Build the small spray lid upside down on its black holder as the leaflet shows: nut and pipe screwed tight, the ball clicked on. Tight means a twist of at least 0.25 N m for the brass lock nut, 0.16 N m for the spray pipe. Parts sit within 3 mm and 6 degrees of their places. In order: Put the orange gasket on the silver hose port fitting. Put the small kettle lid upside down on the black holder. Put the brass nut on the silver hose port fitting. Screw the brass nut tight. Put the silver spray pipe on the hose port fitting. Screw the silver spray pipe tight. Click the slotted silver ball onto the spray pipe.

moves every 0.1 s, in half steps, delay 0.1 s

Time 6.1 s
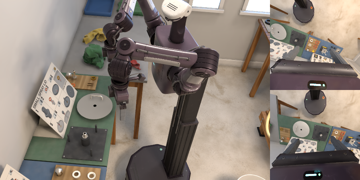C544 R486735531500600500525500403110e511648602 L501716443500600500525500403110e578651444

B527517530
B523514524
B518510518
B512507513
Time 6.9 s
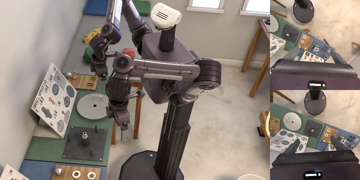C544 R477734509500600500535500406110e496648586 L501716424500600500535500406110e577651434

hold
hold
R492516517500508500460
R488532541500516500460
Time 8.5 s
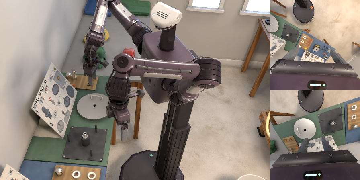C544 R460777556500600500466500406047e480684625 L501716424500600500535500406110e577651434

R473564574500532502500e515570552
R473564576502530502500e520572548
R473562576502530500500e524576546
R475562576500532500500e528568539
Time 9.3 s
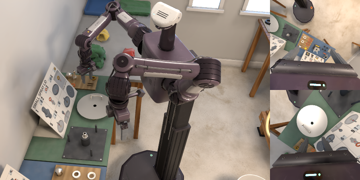C544 R446808592500600500424501436047e491712643 L501716424500600500535500406110e577651434

R473564572500532502500e506516505
R473564574500532500500e500516500 Le494498501
R473564572500532500500
R475566572500532502500
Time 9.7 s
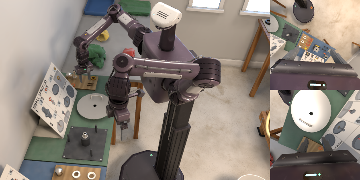C544 R440822607501600500411501454047e492715644 L501716424500600500535500406110e577651434

R473564572500532502500
R475564572500532502500
R473564570500530502500
R471564572502530502500
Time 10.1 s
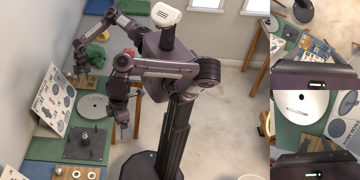C544 R434837624501600500403500477047e486719640 L501716424500600500535500406110e577651434

R460560565502528502500
R447552549500524500500
R433536524500514500500
R427522503500506502500
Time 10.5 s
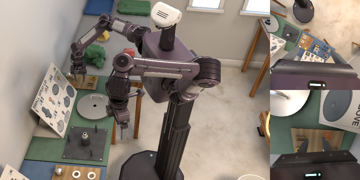C544 R423850637501600500400501497047e475729628 L501715425500600500535500406110e577651434

R450516493
R479516492
R494510495
R500504498
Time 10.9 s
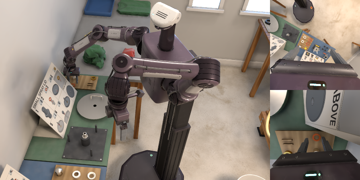C544 R413855635501600500400501498047e471736618 L501716424500600500535500406110e577651434

hold
hold
hold
hold
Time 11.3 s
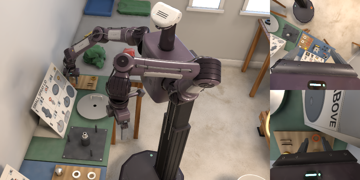C544 R413856636500600500400500498047e471737618 L501716424500600500535500406110e577651434

hold
hold
hold
hold
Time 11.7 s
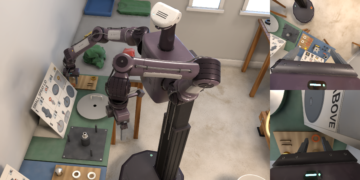C544 R413856635500600500400500498047e471737618 L501716424500600500535500406110e577651434

R504496498
R506494499
hold
hold
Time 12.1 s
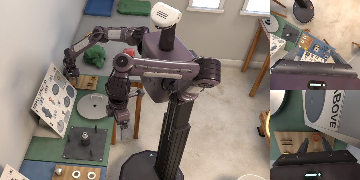C544 R413855635500600500400500498047e471736619 L501716424500600500535500406110e577651434

hold
R504480498
R506462499500502500500
R510454499500512500500
R514456499500524500500
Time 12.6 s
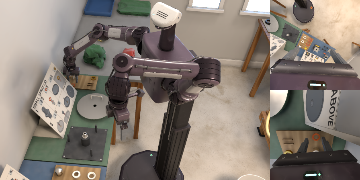C544 R414850635500600500400500500047e472730624 L501716424500600500535500406110e577651434

R516468502500532500500
R516480503500536500500
R516490503500536500500
R518494504500536500500
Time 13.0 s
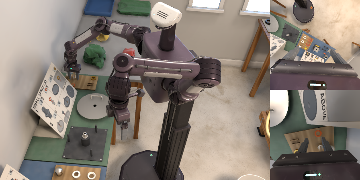C544 R416844636500600500403500525047e476727629 L501715424500600500535500406110e577651434

R518496504500536500500
R518496502500536500500
R520496504500536500500
R520498504500536500500
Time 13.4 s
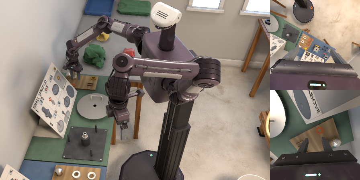C544 R420844637500600500416500554047e479726632 L501716424500600500535500406110e577651434

R518500504500536500500
R516500502500536500500
R516498503500536500500
R518500502500536500500
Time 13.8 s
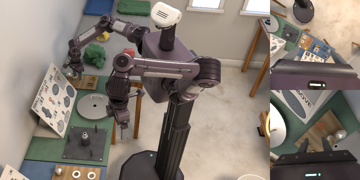C544 R423844638500600500432500573047e482726635 L501716424500600500535500406110e577651434

R518500502500536500500
R518500504500536500500
R516500503500536500500
R516500502500536500500
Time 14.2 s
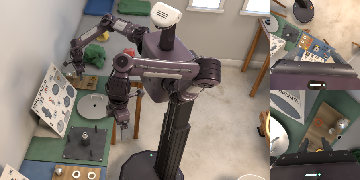C544 R427845639500600500458500591047e484726637 L501716424500600500535500406110e577651434

R518500502502536500500
R518500502502536500500
R518500504500536500500
R518500504500536502500
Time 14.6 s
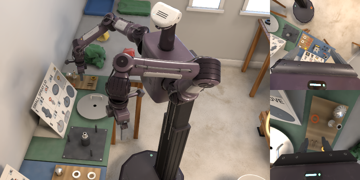C544 R430845640500600500486500599047e487726639 L501716424500600500535500406110e577651434

R518500504500536502500
R518500502500536500500
R516500502500536500500
R516500502500536500500
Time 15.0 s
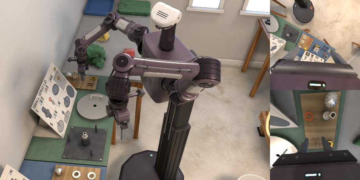C544 R433846641500600500511500599047e489725641 L501715424500600500535500406110e577651434

R516500502500536500500
R516500503500534500500
R510498503500520500500
hold
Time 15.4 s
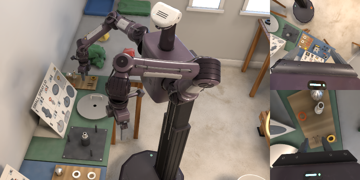C544 R436846642500600500537500593047e491725642 L501716424500600500535500406110e577651434

hold
R502498498500500500500
hold
R506498501500508500500
R512498503500524500500
R514500503500534502500
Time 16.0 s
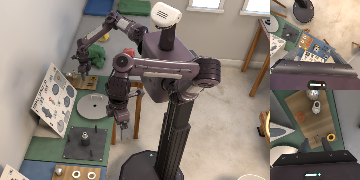C544 R436846642500600500542500591047e491725642 L501716424500600500535500406110e577651434

R514500501500536502500
R514500501500536500500
R514500503500536500500
R512500503500536500500
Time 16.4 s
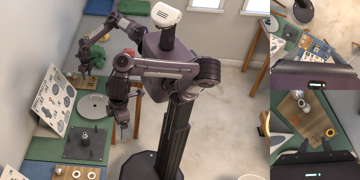C544 R439847643500600500566500576047e493724644 L501715424500600500535500406110e577651434

R510500501500536500500
R508500499500536500500
R508500501500536500500
R508502503500536500500
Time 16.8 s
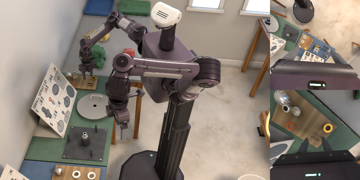C544 R441847643500600500584500554047e494724644 L501716424500600500535500406110e577651434

R508502503500536500500
R504500500500536500500e496500498
R500500500502536500500
R496502500502536500500
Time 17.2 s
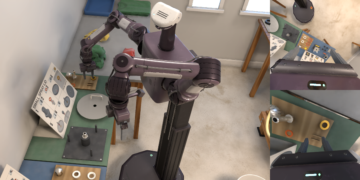C544 R441848644500600500596500528047e494725644 L501716424500600500535500406110e577651434

R494504499500536500500
R480504496500534502500
R461504492500532502500
R439506488500524500500
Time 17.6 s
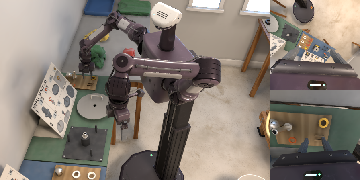C544 R437849644500600500600500501047e490728641 L501715424500600500535500406110e577651434

R419506488e434540437
R411508486 L502500498
R415510482
R442512480
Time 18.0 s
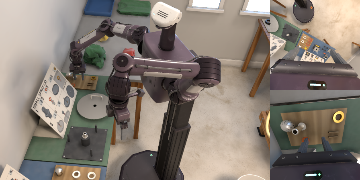C544 R419852641500600500600500494047e476738625 L501716424500600500535500406110e577651434

R471514483e468530439
R495514489e485516466
R503506494e494512481
R504502496
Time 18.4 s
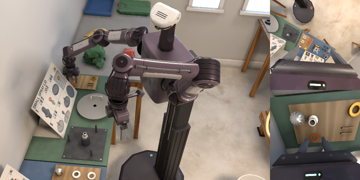C544 R412855637500600500600500494047e472742616 L501715424500600500535500406110e577651434

hold
hold
R504498496
hold
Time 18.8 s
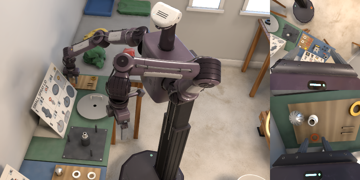C544 R412856637500600500600500494047e472742616 L501716425500600500535500406110e577651434

hold
hold
hold
R502508498500502500500
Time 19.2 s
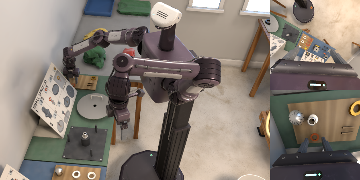C544 R413856637500600500600500494047e472742616 L501715425500600500535500406110e577651434

R502522498
R504526498
R502520498
R502508496e502516482
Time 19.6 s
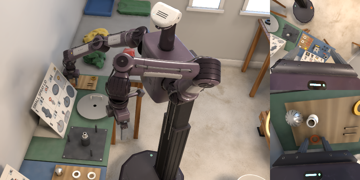C544 R412861637500600500600500493047e472751606 L501716424500600500535500406110e577651434

Re500496504
hold
hold
hold
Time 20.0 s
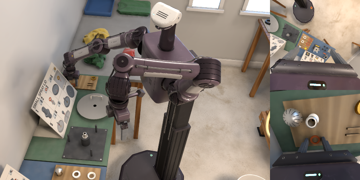C544 R412862637500600500600500493047e472750607 L501715425500600500535500406110e577651434

R504498498500500500494
hold
R506498499500500500494
hold
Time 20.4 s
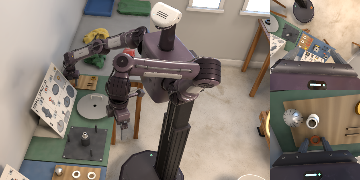C544 R412862637500600500600500493047e472751607 L501716424500600500535500406110e577651434

R506498499500500500494
R506496499500500500494
R506496497500500500494
hold
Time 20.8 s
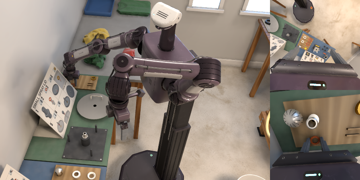C544 R412862637500600500600500493034e472750607 L501716424500600500535500406110e577651434

R504496498500500500494
hold
R504490498
R504478498
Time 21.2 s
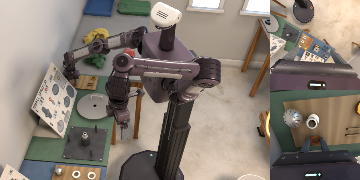C544 R412861637500600500600500493034e471750608 L501716424500600500535500406110e577651434

R506462501
R508450499
R508448497
R506460497
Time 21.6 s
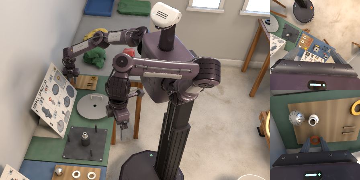C544 R412853637500600500600500493034e473739620 L501715425500600500535500406110e577651434

R504474496
R502488498
R500496498
hold
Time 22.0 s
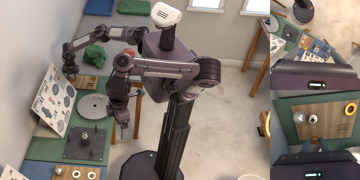C544 R412849637500600500600500493034e473737621 L501716424500600500535500406110e577651434

hold
hold
hold
R514488497
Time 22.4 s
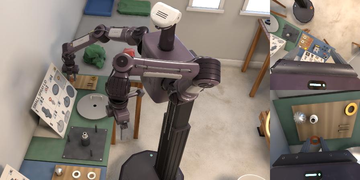C544 R412849637500600500600500493034e473737621 L501715425500600500535500406110e577651434

R526476498500498502500
R540462500500496502500
R553454495500492500500
R562448478500486500500
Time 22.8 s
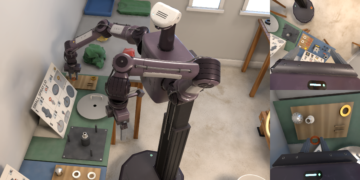C544 R418843637499600500600501495034e481728634 L501716424500600500535500406110e577651434

R566446458498482500500
R559458431498476498500
R549474410500468498500
R536486397500466498500
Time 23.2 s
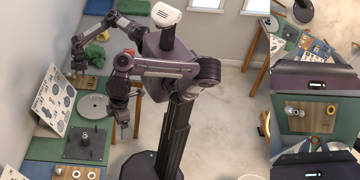C544 R433833623499600500599501515034e491721643 L501715425500600500535500406110e577651434

R526494396500466500500
R524498394500466500500
R526498394500468500500e466508475
R528498396500468500500e459504468
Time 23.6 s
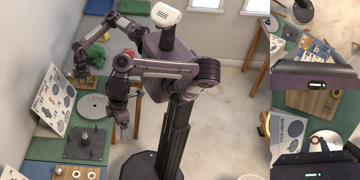C544 R438833600499600500592500540034e486723639 L501716424500600500535500406110e577651434

R526498396498466500500e459514464
R526498398498466500500e460520460
R524498400500466500500e454518451
R522498396500468500500e451518443
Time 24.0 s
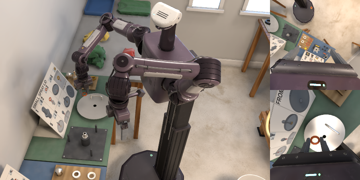C544 R443832577499600500578501563034e478725631 L501715424500600500535500406110e577651434

R524500394500468500500e450518435
R526500396500466500500e452520429
R526498398500466500500e455518423
R526498396500468500500e458516418
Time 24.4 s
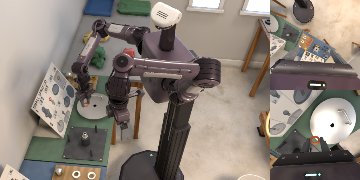C544 R448833553500600500559500581034e467729616 L501716424500600500535500406110e577651434

R526498396500468500500e462516412
R526498396500466500500e468514409
R524500398500466500500e475512405
R523504402500468502500
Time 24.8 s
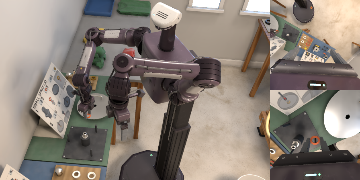C544 R453833533500600500539500592034e460732596 L501715424500600500535500406110e577651434

R525508410498468502500
R523508424498472500500
R518508439500478500500
R512506461500486500500
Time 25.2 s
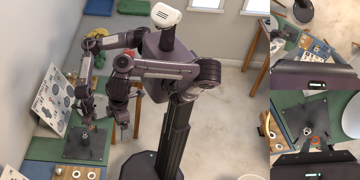C544 R458834513500600500517500599034e459735579 L501716424500600500535500406110e577651434

R506504480498492500500
R503502490498496500500
R503502494500498500500
R504500498500498500500
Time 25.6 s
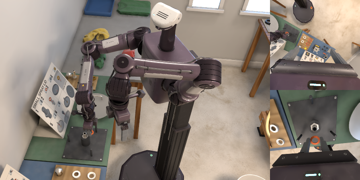C544 R459836508500600500511500599034e460736575 L501716424500600500535500406110e577651434

R504500500
hold
hold
R502500502
hold
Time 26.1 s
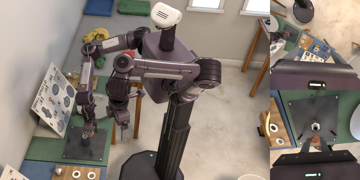C544 R459836508500600500510500599034e460736575 L501716424500600500535500406110e577651434

hold
R502498502
hold
hold
R500498504
R499500506
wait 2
